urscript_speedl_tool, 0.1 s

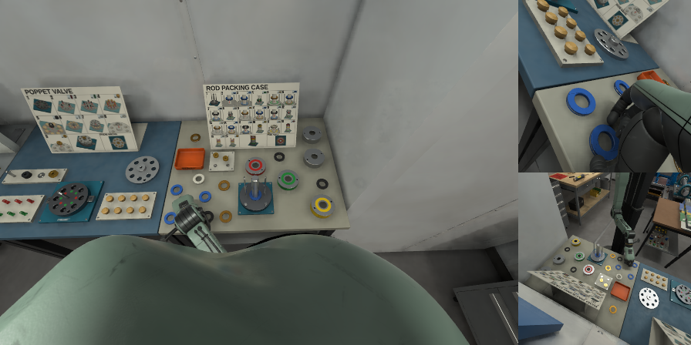R -291 876 332, 0 100 0, -53 0 85, 35, tips 20 19 134, 21 93 136, 8 53 89, -13 48 80. Base. Head 34 58. Camera 880, 0 85 53, 100 0 0

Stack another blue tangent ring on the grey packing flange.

speedl(in_tool([0.004, -0.013, -0.004, 0.00, 0.00, 0.00]), a=5)
rq_move(193)
set_thumb([0.010, 0.012, 0.006])
set_index([0.010, -0.009, 0.007])
set_middle([0.000, 0.000, 0.000])
set_ring([0.000, 0.000, 0.000])
set_base([0.000, 0.000, 0.00])
set_head([0.00, 0.00])
